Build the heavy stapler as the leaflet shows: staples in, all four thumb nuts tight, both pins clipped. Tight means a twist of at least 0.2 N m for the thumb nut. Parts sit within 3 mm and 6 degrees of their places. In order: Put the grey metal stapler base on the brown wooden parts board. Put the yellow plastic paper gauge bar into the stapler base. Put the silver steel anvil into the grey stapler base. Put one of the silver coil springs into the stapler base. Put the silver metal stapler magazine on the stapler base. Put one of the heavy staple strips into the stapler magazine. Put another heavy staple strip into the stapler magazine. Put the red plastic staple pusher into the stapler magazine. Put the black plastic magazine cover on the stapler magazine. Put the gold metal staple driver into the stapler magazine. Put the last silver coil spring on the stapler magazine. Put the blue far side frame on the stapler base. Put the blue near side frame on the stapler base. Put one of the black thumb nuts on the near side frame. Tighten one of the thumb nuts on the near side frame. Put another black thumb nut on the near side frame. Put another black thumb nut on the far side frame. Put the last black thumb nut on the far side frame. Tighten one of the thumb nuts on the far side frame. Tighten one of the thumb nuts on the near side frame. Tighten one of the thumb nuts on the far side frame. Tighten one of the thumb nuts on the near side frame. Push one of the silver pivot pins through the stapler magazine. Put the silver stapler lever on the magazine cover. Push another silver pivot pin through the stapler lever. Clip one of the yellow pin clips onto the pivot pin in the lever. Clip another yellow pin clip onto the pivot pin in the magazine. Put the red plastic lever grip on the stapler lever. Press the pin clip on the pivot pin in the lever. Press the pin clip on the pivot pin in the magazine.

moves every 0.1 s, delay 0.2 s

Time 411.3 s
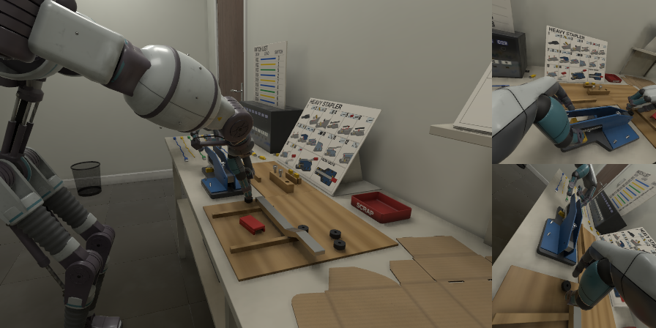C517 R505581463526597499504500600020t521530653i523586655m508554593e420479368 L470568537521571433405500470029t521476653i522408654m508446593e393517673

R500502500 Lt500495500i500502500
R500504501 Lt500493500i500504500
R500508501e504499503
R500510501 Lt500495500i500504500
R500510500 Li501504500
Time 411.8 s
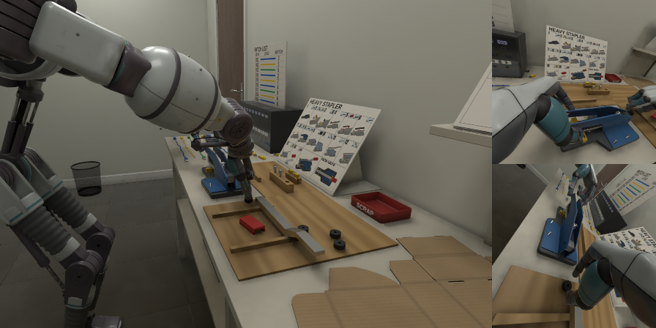C517 R505582463526597499504500600020t521530653i523586655m508554593e420479368 L470568537521571433405500470023t521471653i522410654m508446593e393517673

R500509499
R500506499 Lt500500499i500499500
R500505500 Lt500496499i500503500m500500498
R500504501 Lt500492499i500507499m500501496
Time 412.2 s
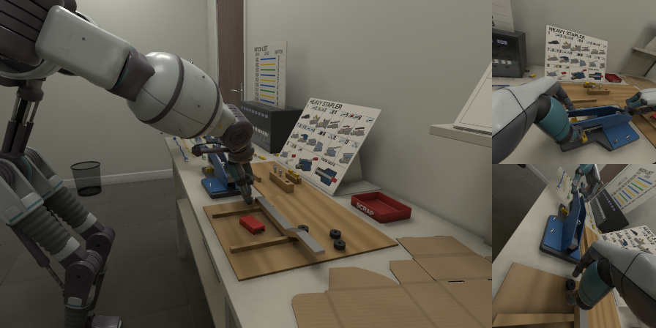C517 R505586463526597499504500600020t521530653i523586655m508554593e422479369 L470569537521571433405500470018t522468653i523414654m508446593e393517673

R501503501 Lt501491499i501509499
Lt501493499i501507499m500500496
Lt500505501i500498501m500499503
Lt499506501i499497501m500500503
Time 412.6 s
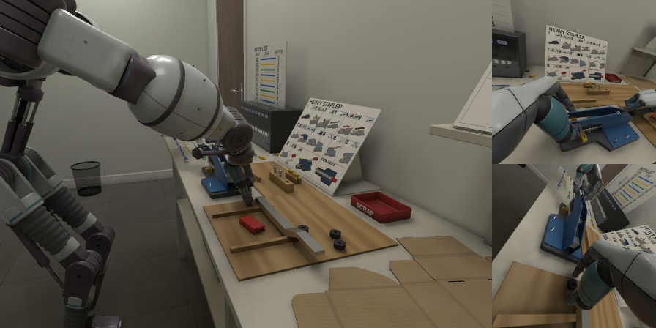C517 R505587464526597499504500600020t521530653i523586655m508554593e422480370 L470569537521571433405500470010t522463653i523418654m509447589e393517673

Lt499507501i499497501m500500503
L500500500t500503500m500499502
Lt500500499
Lt500499500i500501500
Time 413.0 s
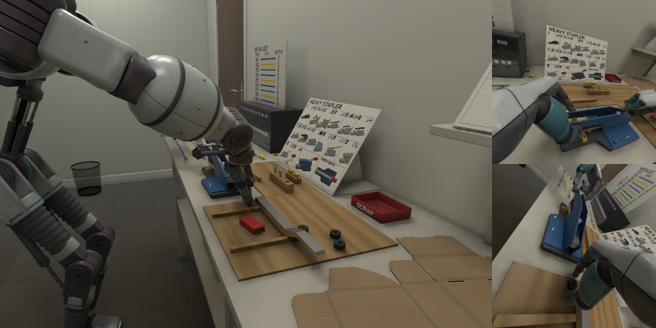C517 R505587464526597499504500600020t521530653i523586655m508554593e422480370 L470568537521571433405500470018t521469654i522415655m509447592e393517673

Rt500504500i500496500 Lt500499500
Rt500505500i500495500
Rt500505500i500494500
Rt500505500i500494500
Ri501494500
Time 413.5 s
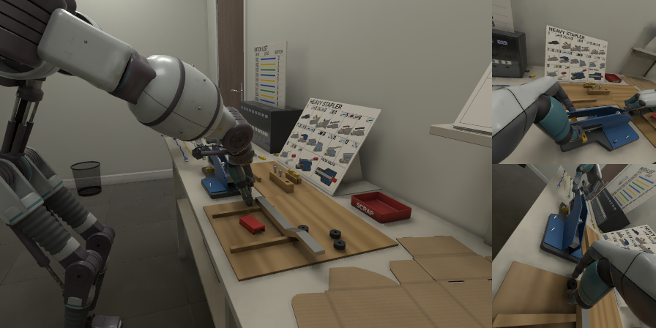C517 R505587463526597499504500600016t521533653i523583655m508554593e422480370 L470568537521571433405500470018t521468653i523416655m509446593e393517673

Rt501504500i501494500
Rt501505500i501497500
Rt501504499i501497499m500500499
Rt501507498i501494498m500500496
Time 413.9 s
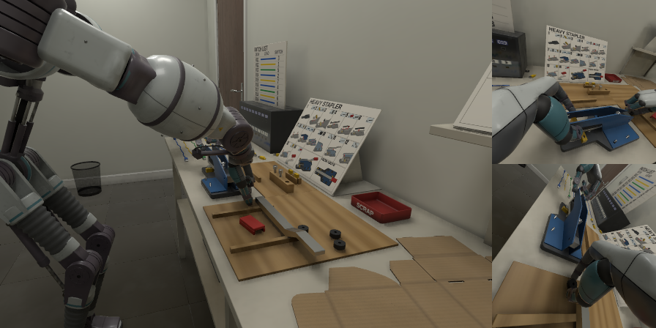C517 R505587464526597499504500600010t521535654i524577655m508554593e422480370 L470568537521571433405500470018t521468653i523416655m509446593e393517673

Rt501507498i501493498
Rt501506499i500494499m500500496
Rt501504499i500496499m500500496
Rm500500496
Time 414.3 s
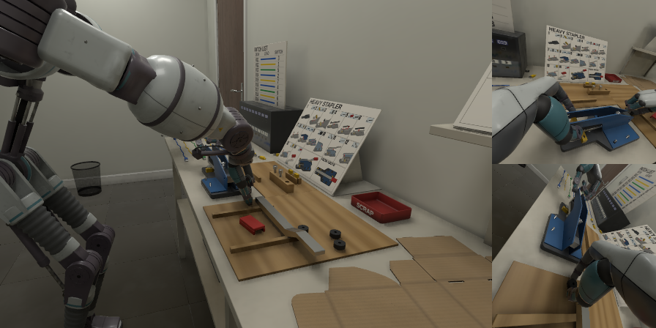C517 R505588463526597499504500600009t521536653i524576655m508554590e422480370 L470568537521571433405500470018t521468653i523416655m509446593e393517673

hold
hold
R500499500
R500498500
R500494500
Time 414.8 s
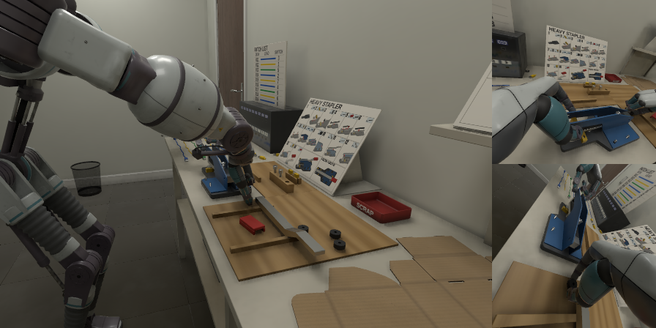C517 R505588464526597499504500600009t521536653i524577655m509555585e422480370 L470568537521571433405500470018t521468653i523416655m509446593e393517673

R500492500
R500489500
R499489500
R499489500
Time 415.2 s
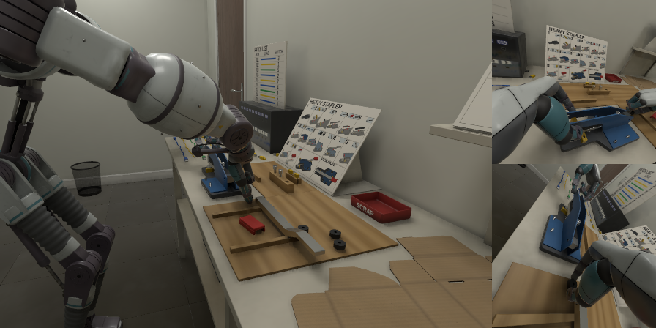C517 R505586463526597499504500600009t521536653i524577655m509554585e422480369 L470568537521571433405500470017t521468653i523416655m509446593e393517673

R500491500
R500493500
R500496500
hold
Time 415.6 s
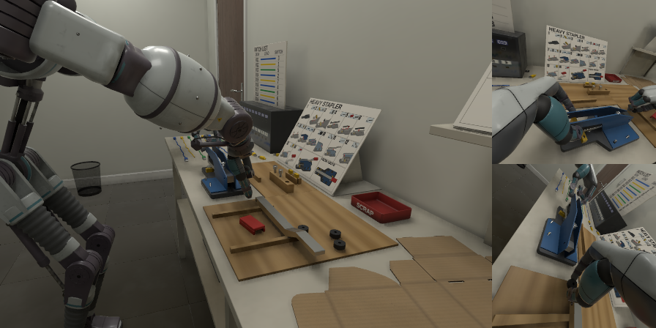C517 R505581463526597499504500600009t521536653i524577655m509554585e420478368 L470568537521571433405500470017t521468653i523416655m509446593e393517673

hold
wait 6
R497498500500498500500
R493497499500495500500
R487495499500490500500e495499496
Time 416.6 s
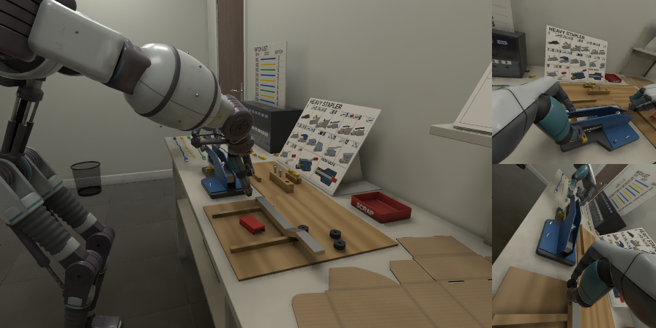C517 R505580463526597499504500600009t521536653i524577655m509554585e420478368 L470568537521571433405500470017t521468653i523416655m509446593e393517673

R482494498500486500500 Le502499501
R479492499500484500500
R478489499500483500500
R477492499500483501500t502506499i501495499m500500499
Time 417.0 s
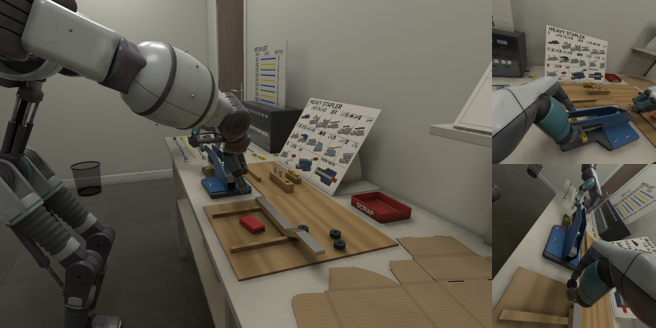C517 R500579463526597502491500600009t521536653i524577655m509554585e418478367 L469569537521571433405500470017t521468653i523416655m509446593e393517673

R478492500500483501500t502507499i501494499m500500498
R480494505500482501500i501493498m500500497
R482496511500482501500t501508499i501492498m500500496
R483499516500482501500t501508498
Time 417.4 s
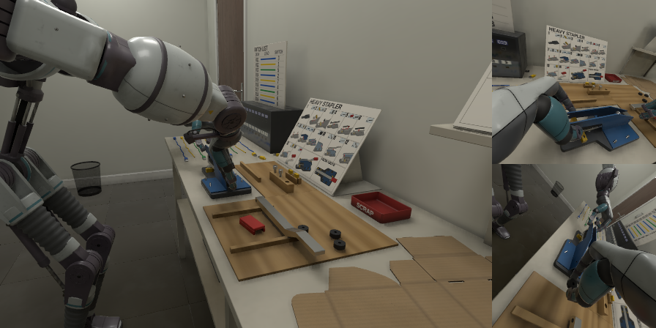C517 R491575463525596508468500595009t522536653i524577655m509555585e414479365 L470568537521571433405500470017t521468653i523416655m509446593e393516673

R484501520500483501500m500501497e517498511
R485502522499483500500t501507498i501494498
R485502523499482500500t500504499i500496499m500501500
R485503522500482501500m500500502
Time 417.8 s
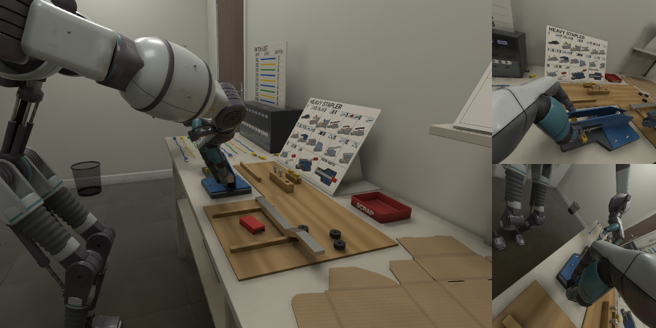C517 R484574469522596515446499584009t522536653i524576655m509555581e418479367 L470568537521571433405500470017t521468653i523416655m509446593e393516673

R486501521500483501500t501504499m500499504
R487501521500483501500m500499504e522499517
R487504520500484500500
R492506516500490500500
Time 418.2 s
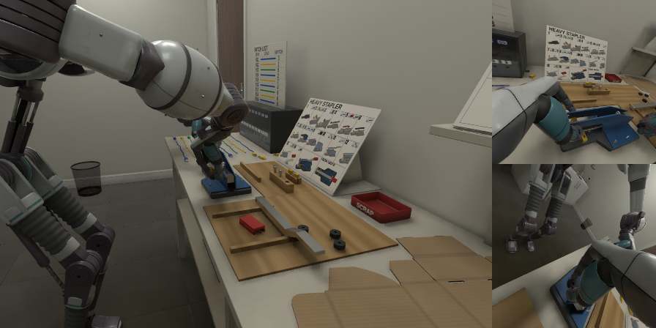C517 R478575479518597519427500568009t521536653i523577655m509555582e426480373 L470569537521571433405500470017t521468653i523416655m509446593e393516673

R497507510
R500508505
R501508504
R500506503
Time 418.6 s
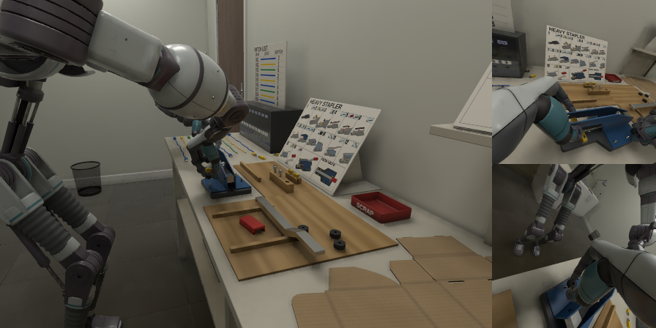C517 R474577485515597521417500556009t522536653i523577655m509555584e433480378 L470568537521571433405500470017t521468653i523416655m509446593e393516673

R500504503
hold
hold
hold
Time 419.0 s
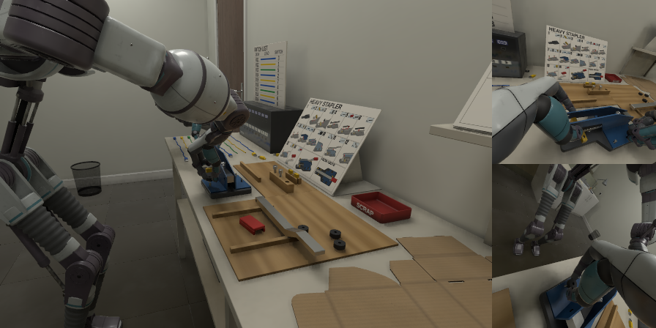C517 R474580487514597522418500557009t522536653i523577655m509555584e434482379 L470568537521571433405500470017t521468653i523416655m509446593e393516673

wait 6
R501500499
R501501499
hold
R500502499
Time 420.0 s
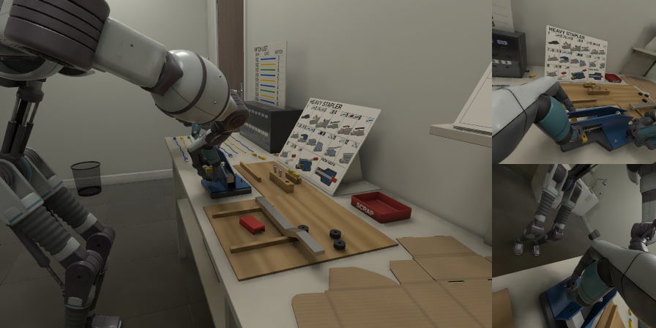C517 R474580487515597522418500557009t522536653i523577655m509555584e434482379 L470568537521571433405500470017t521468653i523416655m509446593e393516673

R500502500t500504500m500500501
R500502500
R500502501
hold
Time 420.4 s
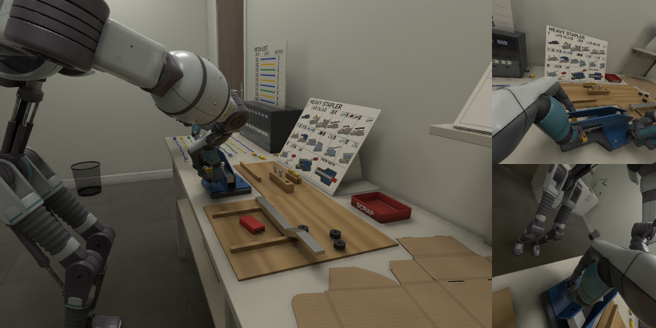C517 R474580486514597522418500557009t522536653i523577655m509555584e434482379 L470568537521571433405500470017t521468653i523416655m509446593e393516673

R500502500
hold
hold
hold
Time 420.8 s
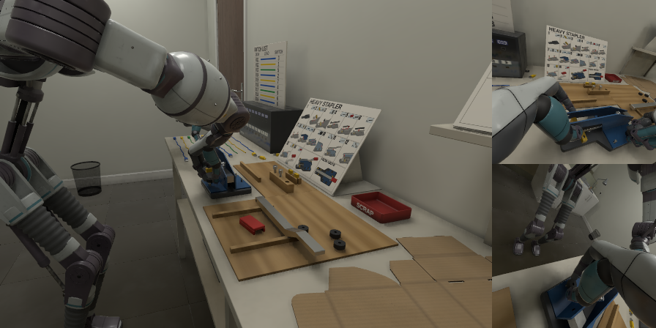C517 R475581487514597522418500557009t521536654i523577655m509555585e434482380 L470568537521571433405500470017t521468653i523416655m509446593e393516673

hold
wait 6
R500501500
hold
R500501500
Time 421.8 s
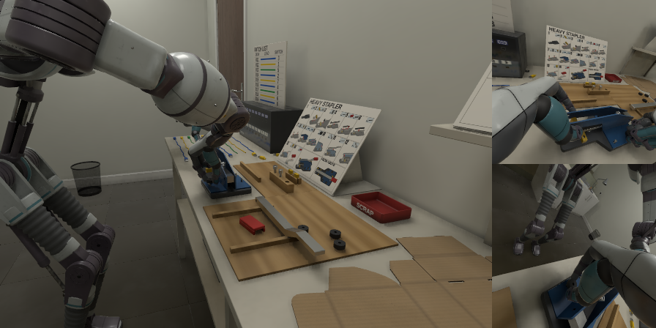C517 R474581487514597522418500557009t521536654i523577655m509555585e434482380 L470568537521571433405500470017t521468653i523416655m509446593e393516673

R500501500
R500502500
R500502500
R500502500
hold
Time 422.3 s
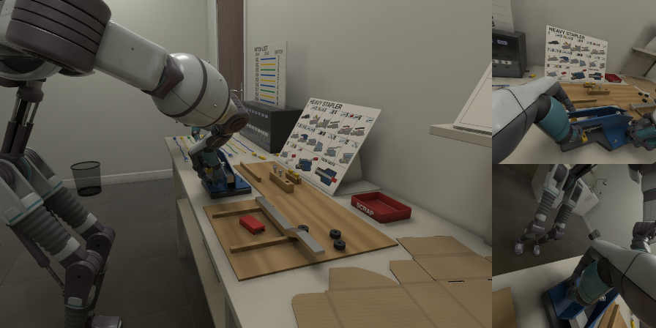C517 R474582487514597522418500557009t521536654i523577655m509555585e434483380 L470568537521571433405500470017t521468653i523416655m509446593e393516673

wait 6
Rt500505499
hold
hold
hold
hold
R501501501
hold
R500502500
R500502500
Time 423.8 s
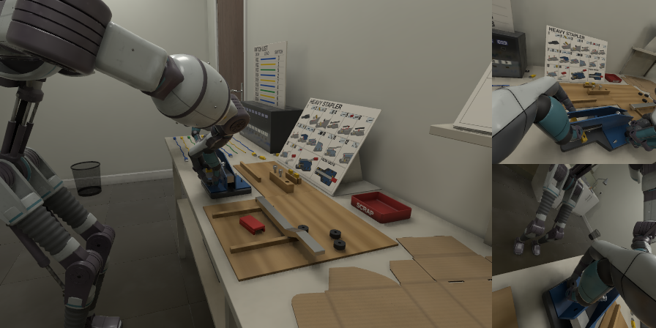C517 R475582486514597522418500557009t521536654i523577655m509555585e435483380 L470568537521571433405500470017t521468653i523416655m509446593e393516673

Rt499506498i501494498m500500499
Rt499507498m500500498
Ri501493498m500501497
Rt500508498m500500497
Rm500501497
Ri501493498m500500497
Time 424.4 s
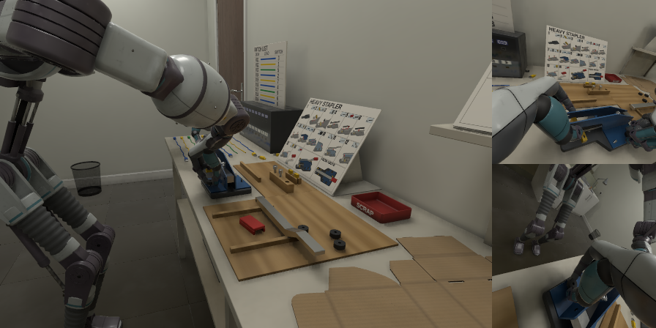C517 R474583486515597522418500557009t521536653i524576655m509555583e435483380 L470568537521571433405500470017t521468653i523416655m509446593e393516673

hold
hold
hold
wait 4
R500501500500502500500t501509498i502492498m500501499e501497500
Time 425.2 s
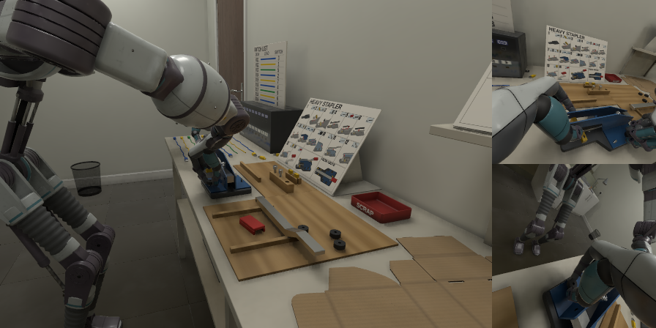C517 R474583486515597522418500557009t521536653i524576655m509555579e435483380 L470568537521571433405500470017t521468653i523416655m509446593e393516673

R500501500500505500500t501510498i502491498
R500501500500509500500
R500501501500513500500
R499502501500516500500
R499502501500517500500
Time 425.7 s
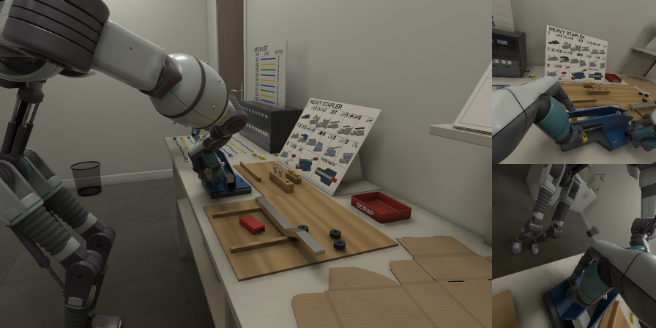C517 R475583486516597520422500562009t521537653i525576655m509556579e434482379 L470568537521571433405500470017t521468653i523416655m509446593e393517673

R499501501500517500500e489496491
R500501501501517500500
R500501501501517500500
R500501501500517500500t503508498i500495498
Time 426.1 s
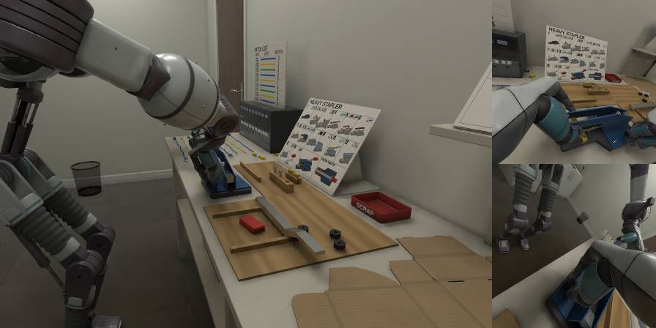C517 R474583487520597516438500578009t519536653i525575655m509556578e429482375 L470568537521571433405500470017t521468653i523416655m509446593e393517673

R500501502500517499500i500494498e493494495
R500501502500517499500t504510498i500493498
R500501501500517500500t503511497i500492498
R500502501500517500500i501492498
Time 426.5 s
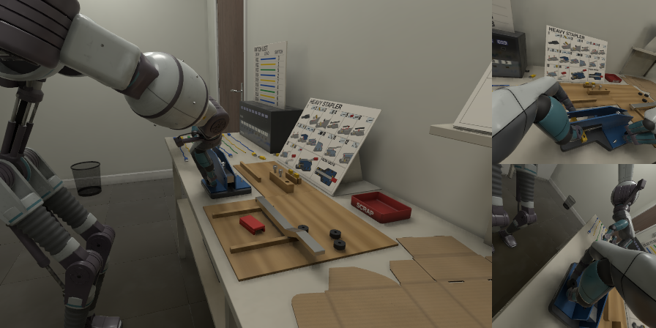C517 R475583487523597511458500591009t520536653i524575654m509556578e426480372 L470568537521571433405500470017t521468653i523416655m509446593e393516673

R500501501500516500500
R500501501501516500500e493503494
R500501501501517500500
R500501502500517499500
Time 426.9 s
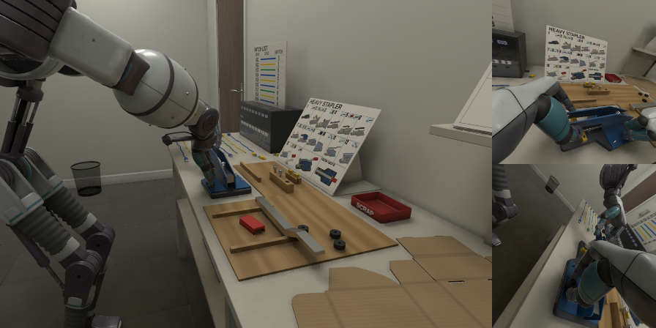C517 R475583487525597505481500598009t521536653i524575655m509556578e424478371 L470568537521571433405500470017t521468653i523416655m509446593e393516673

R500500502500516499500
R500501502500515500500
R500500501500512500500
R500500501500508499500
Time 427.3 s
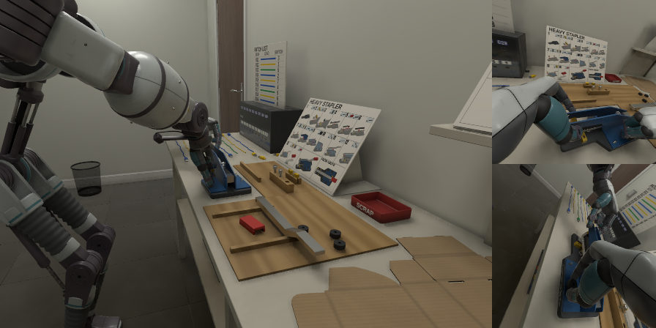C517 R475583487526597499504500600010t520535653i524575654m509556578e421480369 L470568537521571433405500470017t521468653i523416655m509446593e393517673

R500500500500504499500t505512498i501493498
hold
hold
hold
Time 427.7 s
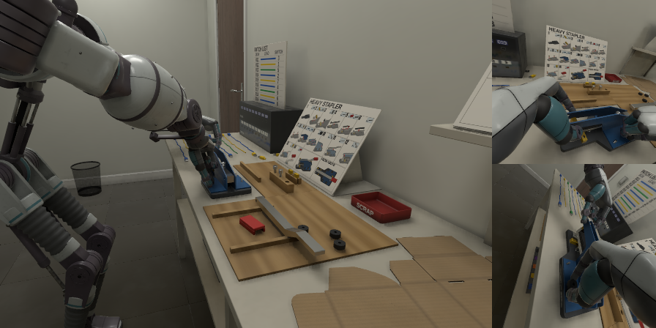C517 R475583487525597496516500599010t520535653i524575654m509556578e420482368 L470568537521571433405500470017t521468653i523416655m509446593e393517673

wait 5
Rt503509498i501494499
Rt501503499i500498499
Rt500499500i500500499
Ri500501500
Ri500501500
Rt501499500i500501500
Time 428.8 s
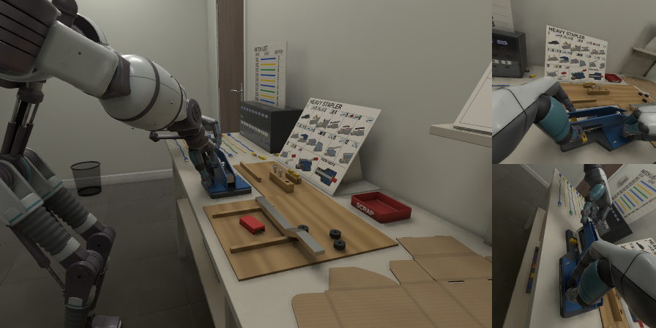C517 R475583487526597496516500599011t520534653i524576654m509556578e420482368 L470568537521571433405500470017t521468653i523416655m509446593e393517673

Rt501498500i500502500
Rt501494500i499507500m500500502
Rt501496500m500498508
Rt500499500i499506500m500498509
Rt500502500m500498509
Rm500500506
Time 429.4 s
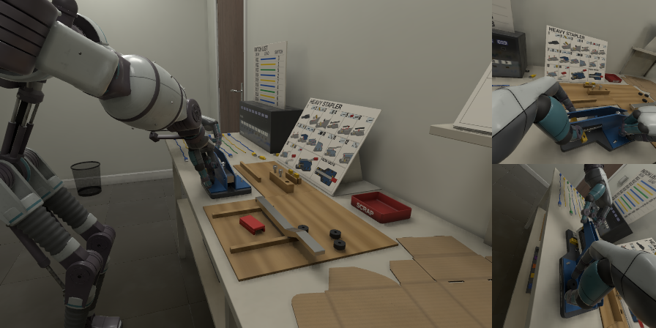C517 R475583487526597496516500599019t521529654i523582654m509556581e420483368 L470568537521571433405500470017t521468653i523416655m509446593e393517673

Rm500499504
Rm500500503
Rm500501502
hold
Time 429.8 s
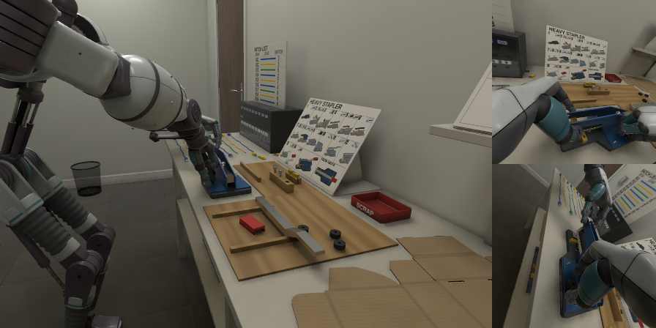C517 R475583487526597496516500599018t521531654i523585655m509553591e420483368 L470568537521571433405500470017t521468653i523416655m509446593e393517673

R500499500
R500498500
R500494500
R501491500m499500501
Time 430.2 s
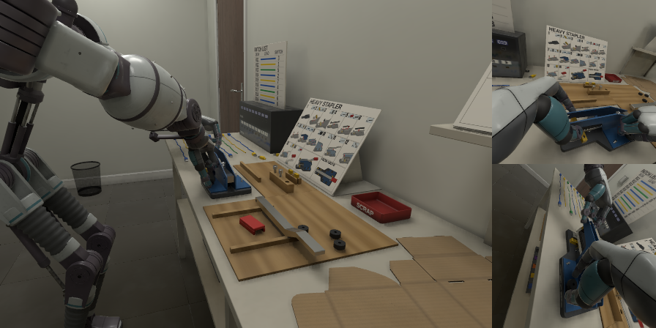C517 R475583487526597496516500599018t521531654i523585655m509554592e419482368 L470568537521571433405500470017t521468653i523416655m509446593e393517673

R500487500500502501500
R498486499501505503500m500500501
R495488497502508505500
R493491496503512508500
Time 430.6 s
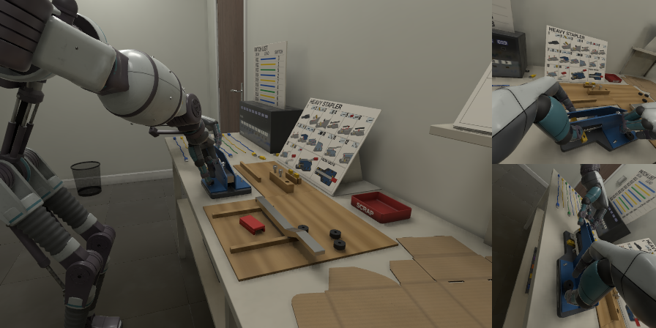C517 R475579487525597496518500598018t521531654i523585655m508554593e419481367 L470568537521571433405500470017t521468653i523416655m509446593e393517673

R491493496503514509500
R491494495503515510500
R491495495504515509500e490498495
R492495495504515509500
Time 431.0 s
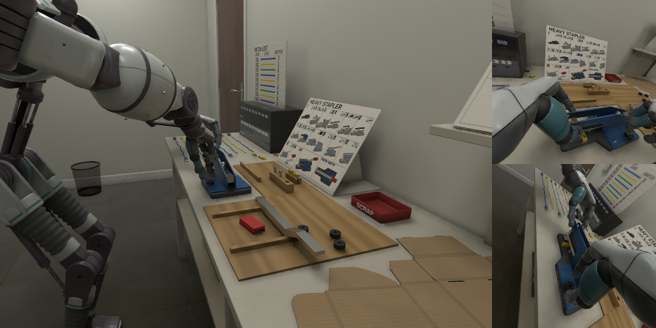C517 R471575486513599496534499594018t521531654i523585655m509554593e415481365 L470568537521571433405500470017t521468653i523416655m509446593e393517673

R491497494504515507500
R489502490504515503500
R488504487505516499500
R488506484505517496500
